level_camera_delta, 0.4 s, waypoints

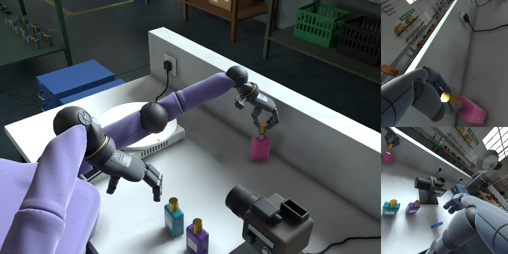R -120 599 612, 0 100 0, 99 0 -10, 83, tips 17 -11 104, 26 92 107, 7 92 107. L 247 758 1091, 3 100 8, -100 3 5, 17, tips 17 -21 105, 26 -54 106, 7 -54 106. Camera 910, 0 58 82, 100 0 0

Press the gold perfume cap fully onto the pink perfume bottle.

R500500500500500500500 L500511500500500500485t506471488i500519490m500510496
